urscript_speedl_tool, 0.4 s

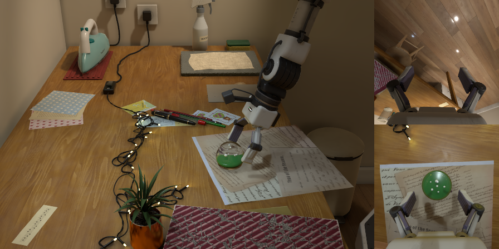R 126 576 926, -41 91 -10, -23 0 97, 92. L 596 377 479, 0 100 0, 72 0 -70, 96. Camera 1366, 0 48 88, 100 0 0

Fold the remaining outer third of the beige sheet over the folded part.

speedl(in_tool([-0.034, 0.000, -0.051, 0.00, 0.00, 0.00]), a=5) # right
rq_move(17) # right
speedl(in_tool([0.001, 0.001, 0.000, 0.00, 0.00, 0.00]), a=5) # left
rq_move(0) # left
